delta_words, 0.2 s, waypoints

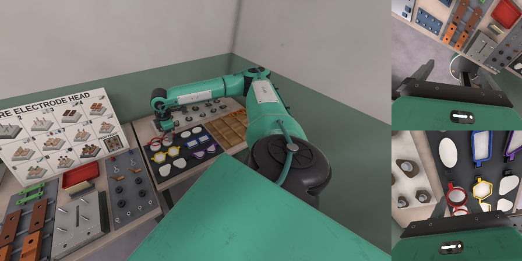R -136 526 480, 1 100 0, 49 -1 -87, 52. L -483 292 6, 0 100 0, 65 0 76, 110. Base. Head -49 45. Camera 582, 0 71 70, 100 0 0

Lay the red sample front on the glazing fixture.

R left 8 down 13 near 3 tipleft 1 close 10 L right 1 up 1 tipaway 0 B500500500 E501500
